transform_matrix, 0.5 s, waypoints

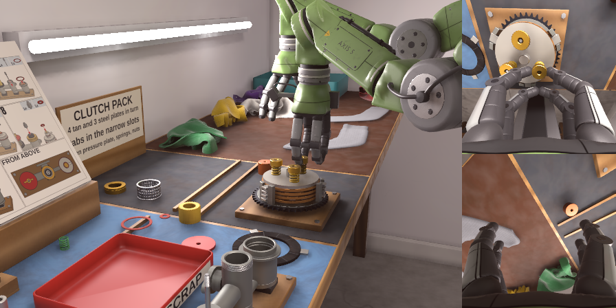R 416 -337 141, 0 0 -100, 63 78 0, 126, tips 18 -74 147, 18 74 146, -18 74 146, -18 -74 147. L 335 -77 103, 0 0 -100, -16 -99 0, 20, tips 18 18 147, 18 -18 146, -18 -7 142, -18 7 142. Base. Camera 247 833 391, 25 -92 -29, -96 -26 -1
right matrix: -0.778 0.628 0.001 0.416 0.628 0.778 0.001 -0.337 0.000 0.001 -1.000 0.141; gripper: 0.126; thumb: 0.018 -0.074 0.147; index: 0.018 0.074 0.146; middle: -0.018 0.074 0.146; ring: -0.018 -0.074 0.147
left matrix: 0.988 -0.156 0.003 0.335 -0.156 -0.988 -0.002 -0.077 0.003 0.002 -1.000 0.103; gripper: 0.020; thumb: 0.018 0.018 0.147; index: 0.018 -0.018 0.146; middle: -0.018 -0.007 0.142; ring: -0.018 0.007 0.142
base: 0.000 0.000 0.000

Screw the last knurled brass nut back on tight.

right matrix: -0.778 0.628 0.001 0.415 0.628 0.778 0.000 -0.337 -0.001 0.001 -1.000 0.141; middle: -0.018 0.073 0.147
left matrix: 0.995 -0.104 0.000 0.335 -0.104 -0.995 -0.001 -0.077 0.000 0.001 -1.000 0.103; gripper: 0.028; thumb: 0.018 0.022 0.147; index: 0.018 -0.021 0.147; middle: -0.018 -0.013 0.143; ring: -0.018 0.013 0.143
